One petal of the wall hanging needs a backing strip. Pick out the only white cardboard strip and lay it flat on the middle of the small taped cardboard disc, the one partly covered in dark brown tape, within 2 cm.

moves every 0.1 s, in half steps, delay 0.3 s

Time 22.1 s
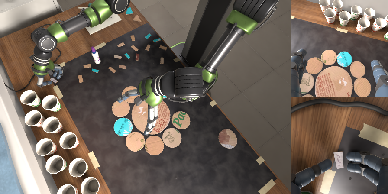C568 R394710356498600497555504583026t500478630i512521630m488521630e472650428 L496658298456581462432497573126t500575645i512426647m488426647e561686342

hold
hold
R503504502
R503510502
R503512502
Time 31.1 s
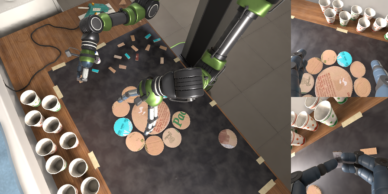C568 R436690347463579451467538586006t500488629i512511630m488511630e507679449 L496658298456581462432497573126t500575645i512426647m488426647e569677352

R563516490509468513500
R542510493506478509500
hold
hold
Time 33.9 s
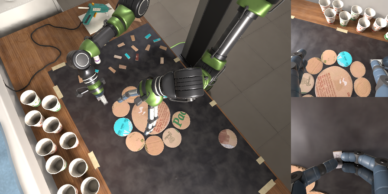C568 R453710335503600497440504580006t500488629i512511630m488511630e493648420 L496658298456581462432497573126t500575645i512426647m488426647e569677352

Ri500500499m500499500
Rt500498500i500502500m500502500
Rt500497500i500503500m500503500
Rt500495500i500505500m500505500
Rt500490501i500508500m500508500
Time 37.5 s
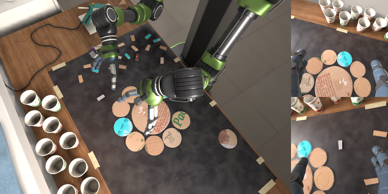C568 R461682348472583452437522574126t500425645i512574646m488574646e512680448 L496658298456581462432497573126t500575645i512426647m488426647e569677352

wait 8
R503478514500502500500 L484500518504502500500t500491500i500509500m500509500
R506456525502502501500 L466504535506504502500t500494502i500503501m500503501
R509432546504502500500 L444516555512508503500t500485504i500512503m500512503
R512418564 L429528568514510504500t500497499i500504499m500504499
R517420586504500500500 L423542574518510505500t500493498i500509499m500509499
R519434597506500502500 L422554576518510505500t500496497i500507498m500507498
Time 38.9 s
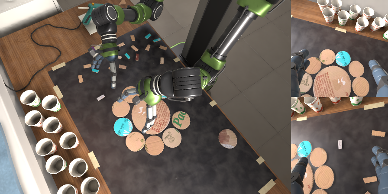C568 R461678350472583452437522575126t500425645i512574646m488574646e512680448 L493658301455582464433495574121t500569647i512431647m488431647e567677353

R519456597 L425566574518512505500t500492499i500509499m500509499
R518476584504502500500 L427574570517512506500t500489500i500511500m500511500
R512488560 L432582566519512507500t500488500i500512500m500512500
L437588562519512507500t500489500i500512498m500512498
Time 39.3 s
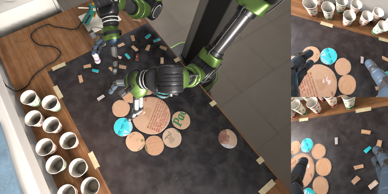C568 R464666363471584455437519576126t500425645i512574646m488574646e511681451 L480665313452584475437487577102t500560646i512441647m488441647e565678359

L442594555519512507500t500489494i500512493m500512493
L446596551519510507500t500489489i500512487m500512487
L457588542516508505500t500487485i500512486m500512486
L467574534513508506500t500488488i500511490m500511490
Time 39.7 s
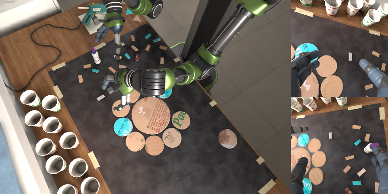C568 R466664372471585456438518576126t500425645i512574646m488574646e512682454 L470677323448584485442478579078t500549646i512453646m488453646e566680363

L481548523t500489493i500510495m500510495
Lt500496499i500502499m500502499
Lt500492496i500506498m500506498
Lt500497500i500503500m500503500
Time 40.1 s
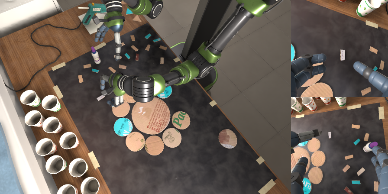C568 R466664372471585456438518576126t500425645i512574646m488574646e512682454 L463692330446584496447469579047t500533632i512469632m488469632e567682366

L502500501t500494498i500504499m500504499
Lt500488495i500509497m500509497
L496502502502500494500t500499500i500501500m500501500
L488504504502500485500t500497499i500504499m500504499
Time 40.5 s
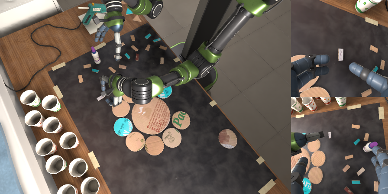C568 R466664372471585456438518576126t500425645i512574646m488574646e512682454 L461695332445583498448467579032t500525628i512476630m488476630e567682367

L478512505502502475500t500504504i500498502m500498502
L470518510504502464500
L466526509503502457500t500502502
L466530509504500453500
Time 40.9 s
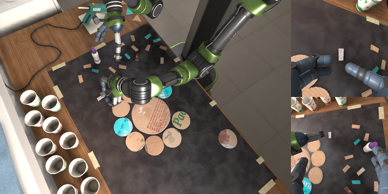C568 R466664372471585456438518576126t500425645i512574646m488574646e512682454 L460696332448586499447469579023t500520627i512480629m488480629e564680366

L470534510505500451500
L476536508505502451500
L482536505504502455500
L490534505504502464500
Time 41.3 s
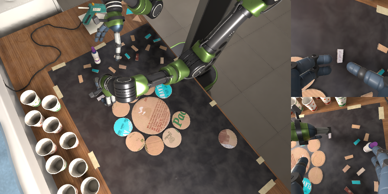C568 R466664372471585456438518576126t500425645i512574646m488574646e512682454 L455701333470595501442481579026t500522630i512479630m488479630e552672362

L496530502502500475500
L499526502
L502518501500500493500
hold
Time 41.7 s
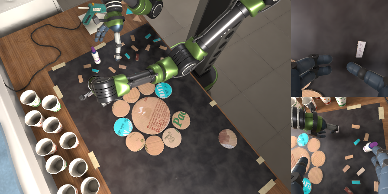C568 R466664372471585456438518576126t500425645i512574646m488574646e512682454 L453706334491600503439492579026t500522630i512479630m488479630e543665360

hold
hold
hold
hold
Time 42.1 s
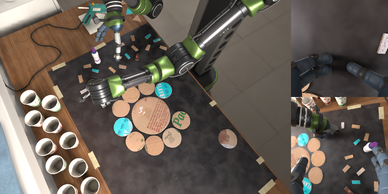C568 R466664372471585456438518576126t500425645i512574646m488574646e512682454 L453710334498600503439496579026t500522630i512479630m488479630e541662359

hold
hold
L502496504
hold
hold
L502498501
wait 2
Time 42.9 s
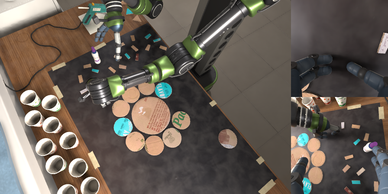C568 R466664372471585456438518576126t500425645i512574646m488574646e512682454 L453710334498600503439496579026t500522630i512479630m488479630e541662359

R490498515502500501500 L498484503496498514500t500502500i500499500m500499500
R480498532502500504500 L495466508489496529500
R466498554506502506500 L488448516483494546500
R458498566507502507500 L481436523480494558500i500499500m500499500
R457498568506502506500 L471436531477492566500
R461500558506502506500 L463442536479492567500
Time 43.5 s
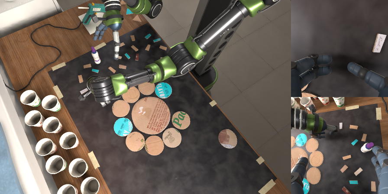C568 R463664376469585457438516577126t500425645i512574646m488574646e511683455 L451706335486599499438492578029t500524630i512478630m488478630e546668362

R475500539 L460458537481492561500
L463474533483494553500
L473488523489496536500
L488494511
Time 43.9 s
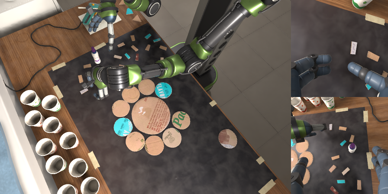C568 R457664385466585460438512578126t500425645i512574646m488574646e509683458 L446697339456589489440480578029t500524630i512477631m488477631e554676368

hold
hold
hold
hold
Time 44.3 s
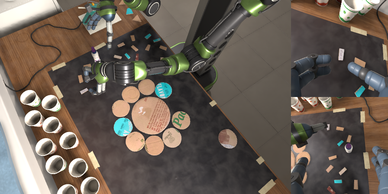C568 R456664387466585461438511578126t500425645i512574646m488574646e509683459 L442695342440578483443474578029t500524630i512477631m488477631e560680373

hold
L494502501503500492500t500498500i500501500m500501500
L486506500506500483500t500496498i500503499m500503499
L477510499510500473500t500499500i500501500m500501500
L471516498512500465500
L468520499514500459500
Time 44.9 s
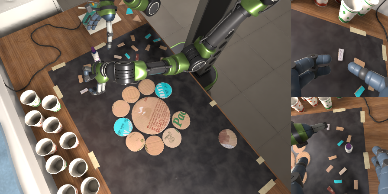C568 R456664387466585461438511578126t500425645i512574646m488574646e509683458 L441695342440579483443473578029t500524630i512477631m488477631e560680373

L468522499516500456500
L471524498516500456500
L475526498516500456500
L479528499516500456500
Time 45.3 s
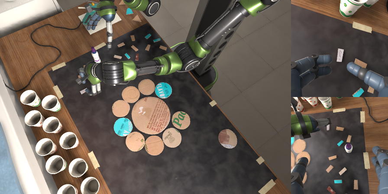C568 R456664387466585461438511578126t500425645i512574646m488574646e509683458 L437698342455588488439479576026t500522629i512479630m488479630e550674369

L484530499515500457500
L488530500512500465500
L497528501510500473500
L502524501
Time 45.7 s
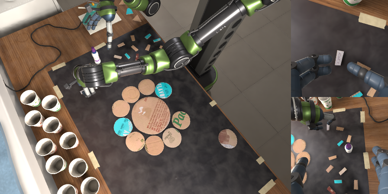C568 R456664387466585461438511578126t500425645i512574646m488574646e509683458 L432704342482598497434490575027t500522629i512479630m488479630e532655363

R502498501 L504518500503500492500
hold
L503504502
hold
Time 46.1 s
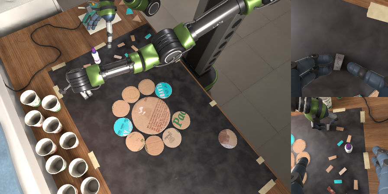C568 R456664387466585461438511578126t500425645i512574646m488574646e509683459 L431708342496600502433496574027t500522629i512479630m488479630e526645361

hold
hold
hold
L503504502
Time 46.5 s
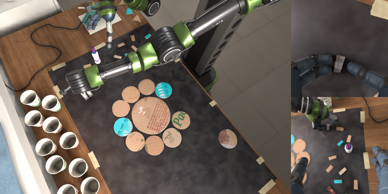C568 R456664387466585461438511578126t500425645i512574646m488574646e509683459 L432710342497600502433496574027t500522629i512479630m488479630e525643360

L503510502
L503512502
L504514500t500496500i500504500m500504500
hold
L504512500t500496501i500505501
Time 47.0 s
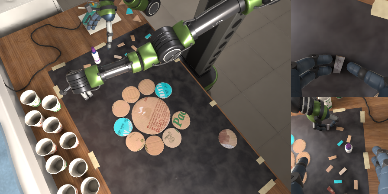C568 R456664387466585461438511578126t500425645i512574646m488574646e509683458 L431710342497600502433496574026t500522629i512479630m488479630e524642360

Lt500496501i500504501m500504501
L507510500t500496501i500504501m500504501
Lt500496501i500505501m500504501
Lt500496501m500504501
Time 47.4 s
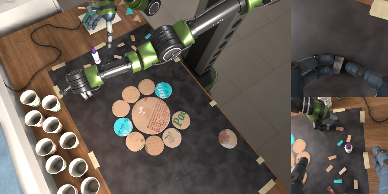C568 R456664387466585461438511578126t500425645i512574646m488574646e509683459 L431711342497600502433496574019t500519629i512483630m488482630e524641360

Lt500496500i500505500m500504500
L508510503t500496501i500505500m500505500
Lt500501501i500501500m500500501
Lt500499500m500501500
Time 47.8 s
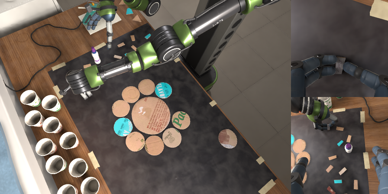C568 R456664387466585461438511578126t500425645i512574646m488574646e509683458 L431710342497600502433496574009t500514629i512488631m488487630e524641360

Lt500498499i500502499m500501499
hold
L506508502m500502499
hold
L506506502
hold
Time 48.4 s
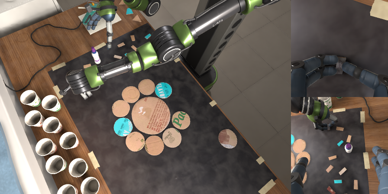C568 R456664387466585461438511578126t500425645i512574646m488574646e509683458 L431711342497600502433496574008t500513628i512489630m488488630e524642360

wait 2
Li500502499
hold
L508500503m500501500
L508492503t500499500i500501500
L506484502
L504480500
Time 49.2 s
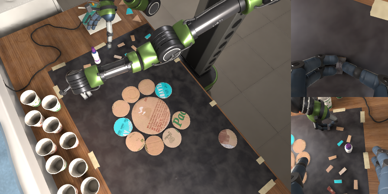C568 R456664387466585461438511578126t500425645i512574646m488574646e509683458 L431711342497600502433496574007t500513628i512489630m488488630e524642360

L503480502
hold
hold
hold
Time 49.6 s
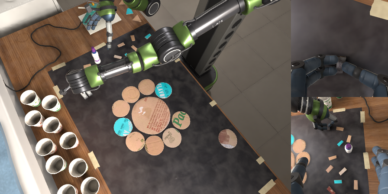C568 R456664387466585461438511578126t500425645i512574646m488574646e509683458 L432709342497600502433496574007t500513628i512489630m488489630e525643361

hold
R502500501
Re502496504 L502492501e495484497
R502500501e507492507 L502484501e495476497
R502500501e512486510 L504476500e495468497
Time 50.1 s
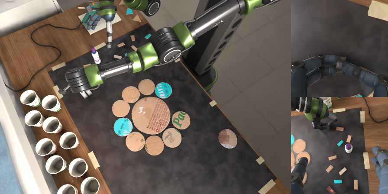C568 R456664387466585461438511578126t500425645i512574646m488574646e509683458 L432708342497600502433496574007t500513628i512489630m488489630e525644361

Re515480514 L504470500e497464498
Re518474516 L504464500e497456498
Re522470518 L503456502e497450498
Re525466520 L503450502e497444498
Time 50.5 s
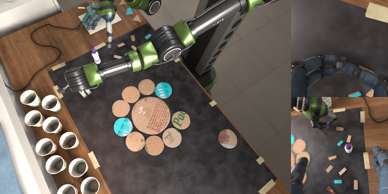C568 R456664387466585461438511578126t500425645i512574646m488574646e510682459 L432705342497600502433496574007t500513628i512489630m488489630e525641361

R502500501e527462522 L503446502e497440498
Re527458524 L503444502e497438498
Re527456522 L503442502e497436498
Re527454522 L503442502e497436498
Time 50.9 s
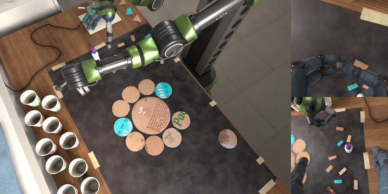C568 R456664387466585461438511578126t500425645i512574646m488574646e514676463 L432698342497600502433496574007t500513628i512489630m488489630e525633361

Re525454520 L504442500e497436498
Re522456518 L504444500e497438498
Re518458516 L504448500e497442498
Re516462515 L503454502e497448498
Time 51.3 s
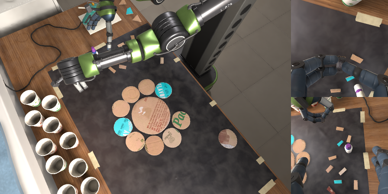C568 R456664387466585461438511578126t500425645i512574646m488574646e518670466 L432690342497600502433496574007t500513628i512489630m488489630e525626361

Re512466510 L503460502e497454498
R502496501e509472508 L503466502e497460498
Re506480506 L503474502e497468498
L503482502
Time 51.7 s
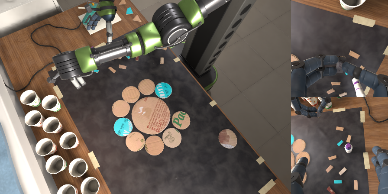C568 R456665387466585461438511578126t500425645i512574646m488574646e522664469 L432682342497600502433496574007t500513628i512489630m488489630e525618361

hold
hold
hold
hold
